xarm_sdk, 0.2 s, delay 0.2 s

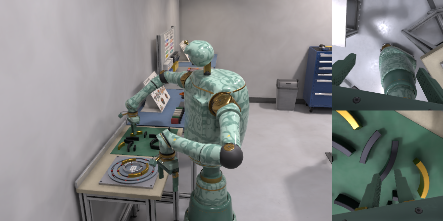R 356 -520 918, 0 0 -100, 23 -97 0, 25. L 337 297 1024, 0 0 -100, 27 -96 0, 110. Base. Camera 634 1437 1804, -24 -91 -35, -96 26 -3
right.set_servo_cartesian([356.1, -519.5, 917.9, 179.9, -0.1, 13.1])
right.set_gripper_position(195)
left.set_servo_cartesian([336.6, 296.6, 1023.6, -180.0, -0.1, 15.7])
left.set_gripper_position(850)
base.move(0.0, 0.0, 0.0)

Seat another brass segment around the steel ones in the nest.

right.set_servo_cartesian([334.7, -595.6, 917.3, 179.9, -0.1, 14.1])
left.set_servo_cartesian([336.6, 296.7, 1023.5, -179.9, -0.1, 15.7])
